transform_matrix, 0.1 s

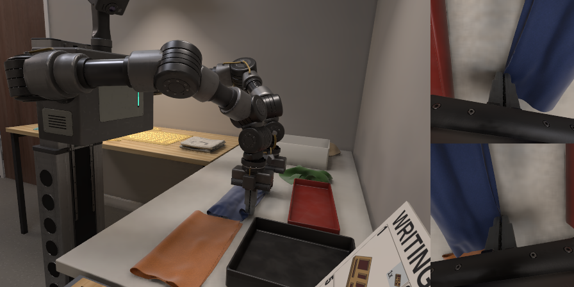R 587 -7 800, 1 0 -100, 100 0 1, 2. L 595 173 799, 0 0 -100, -100 0 0, 2. Base. Camera 769 -762 1161, -36 91 -22, 92 38 5
right matrix: -0.003 1.000 0.006 0.587 1.000 0.003 0.000 -0.007 0.000 0.006 -1.000 0.800; gripper: 0.002
left matrix: 0.004 -1.000 0.002 0.595 -1.000 -0.004 0.003 0.173 -0.003 -0.002 -1.000 0.799; gripper: 0.002
base: 0.000 0.000 0.000

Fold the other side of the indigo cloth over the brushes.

right matrix: -0.002 1.000 0.005 0.584 1.000 0.002 0.001 -0.007 0.001 0.005 -1.000 0.798; gripper: 0.000
left matrix: 0.004 -1.000 0.002 0.592 -1.000 -0.004 0.002 0.173 -0.002 -0.002 -1.000 0.797; gripper: 0.001
